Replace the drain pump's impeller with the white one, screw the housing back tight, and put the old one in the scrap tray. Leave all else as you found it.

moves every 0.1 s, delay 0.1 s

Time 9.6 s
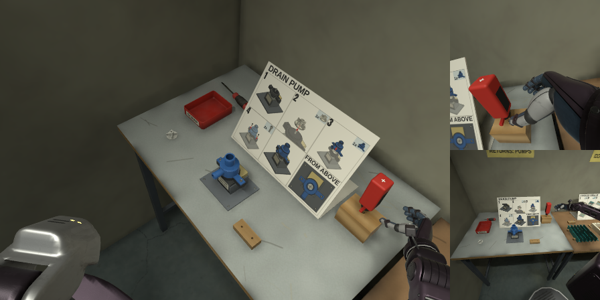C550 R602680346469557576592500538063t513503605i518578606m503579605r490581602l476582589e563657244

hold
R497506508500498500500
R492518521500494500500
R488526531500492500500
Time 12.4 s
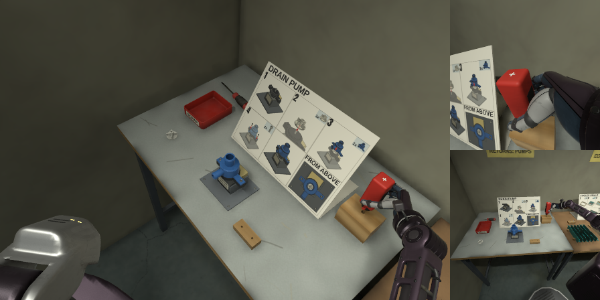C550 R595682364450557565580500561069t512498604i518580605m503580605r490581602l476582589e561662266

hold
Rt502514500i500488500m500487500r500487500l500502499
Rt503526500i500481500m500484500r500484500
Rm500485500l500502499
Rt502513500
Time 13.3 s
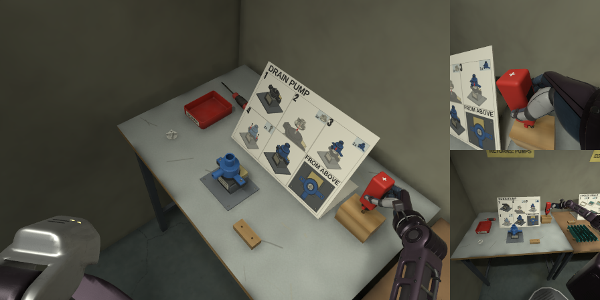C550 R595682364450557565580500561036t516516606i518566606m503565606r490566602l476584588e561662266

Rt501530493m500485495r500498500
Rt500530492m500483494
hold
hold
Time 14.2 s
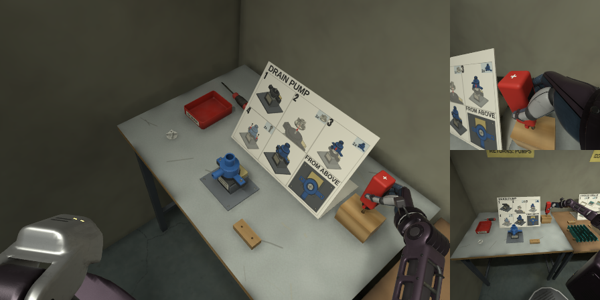C550 R595678365450558564579501561036t512516607i517565606m501564606r489565602l476584588e562659265

R497453498
R499471499
R500487499
hold
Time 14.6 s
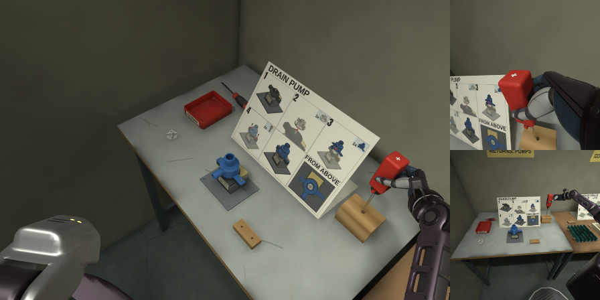C550 R595661364450557565580500560036t514516607i518566606m502564606r489565602l476584588e564652265

hold
hold
hold
R477495506500499499500
R457492513500498499500
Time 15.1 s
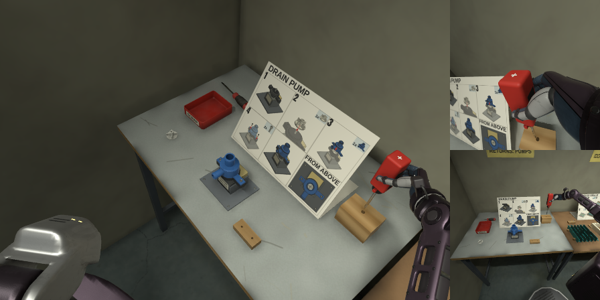C550 R596660364450557565580500561036t514516607i518566606m502564606r489565602l476584588e564651265

R444491515e502496495
R444492513501498499500
R445492512
R446492512501498500500
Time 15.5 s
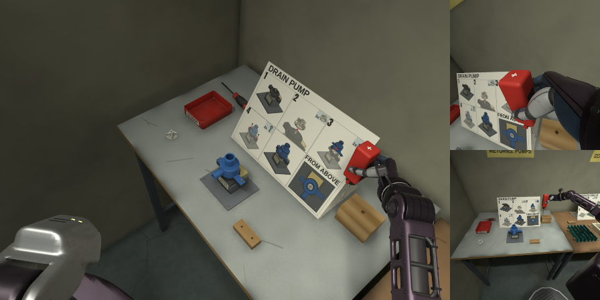C550 R577658370450558564578499562036t514516607i518566606m502564606r489565602l476584588e564651264

R446491514500498500500
R444491515500498499500
R444490514500498499500
R444491512501498499500
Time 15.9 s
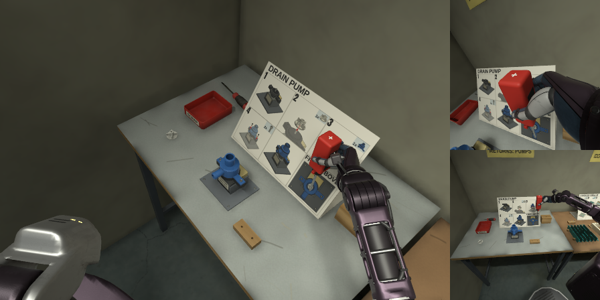C550 R555655376449558563577498564036t514516607i518566606m502564606r489565602l476584588e563651269

R443491513501498499500e492499525
R444491514500498500500
R445491514500498500500
R446492513500498499500
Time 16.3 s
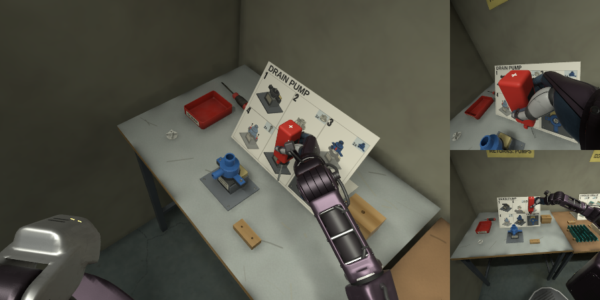C550 R533652382448558562575497566036t514516607i518566606m502564606r489565602l476584588e560651279

R448495512501498499500
R454501511501498499500
R470514507e489508515
R487524503e495512503
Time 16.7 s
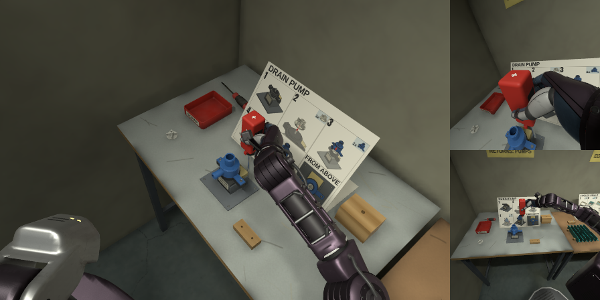C550 R513650388447558562574496568036t514516607i518566606m502564606r489565602l476584588e553652292

R497520500
R498510499
hold
hold
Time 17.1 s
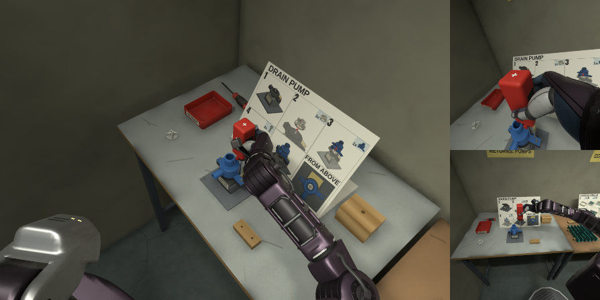C550 R510658389447558561573496568036t514516607i518566606m502564606r489565602l476584588e552656293

hold
hold
R500503499
R500507498500501499500
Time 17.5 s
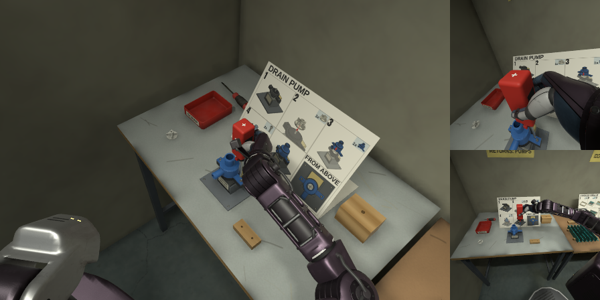C550 R509658389447558561573496568036t514516607i518566606m502564606r489565602l476584588e552657293

R499507498
R498505499
R498503499
R498502499
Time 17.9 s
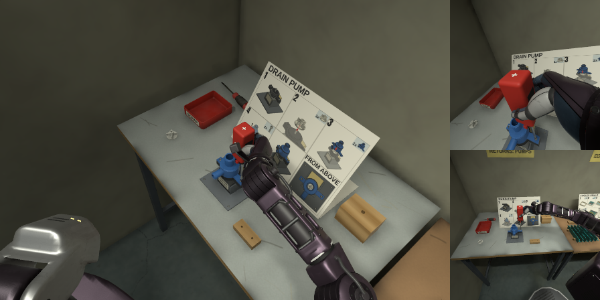C550 R510661388448559562574495567036t514516607i518566606m502564606r489565602l476584588e551658292

R499501499
hold
hold
hold
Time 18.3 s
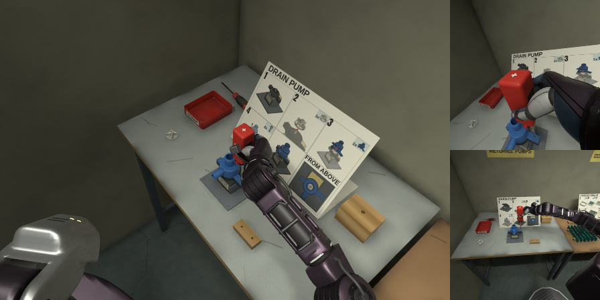C550 R510662388448559562574495567036t514516607i518566606m502564606r489565602l476584588e551659292

R498499499
hold
hold
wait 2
R498503500
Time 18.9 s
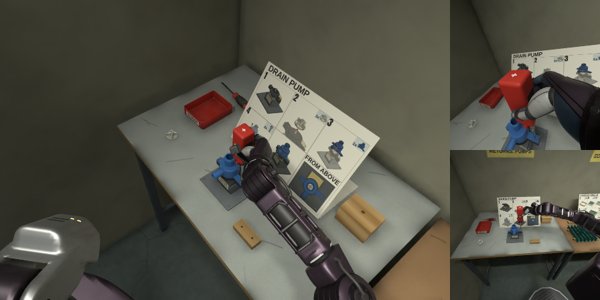C550 R510662388448559562574495567036t514516607i518566606m502564606r490565602l476584588e551659292

R498506500
R499508499
R499509500
hold
